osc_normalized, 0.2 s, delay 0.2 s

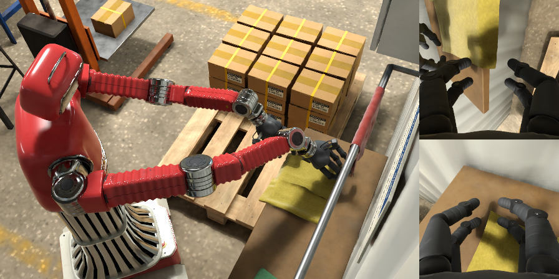R 890 -297 36, 73 -29 -62, -37 -93 0, 28, tips 18 -22 146, 18 22 146, -18 21 146, -18 -22 146. L 753 -151 3, 48 -53 -70, -48 50 -72, 56, tips 19 36 146, 18 -36 146, -18 -36 147, -18 36 146. Camera 327 -979 1352, 11 58 -81, 96 -28 -8

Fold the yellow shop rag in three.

[-0.008, 0.001, -0.025, 0.000, 0.002, 0.014, 0.56, 0.000, 0.000, 0.000, 0.000, 0.000, 0.000, 0.000, 0.000, 0.000, 0.000, 0.000, 0.000, 0.027, -0.026, -0.042, 0.000, 0.002, 0.014, 0.11, 0.000, 0.000, 0.000, 0.000, 0.000, 0.000, 0.000, 0.000, 0.000, 0.000, 0.000, 0.000]
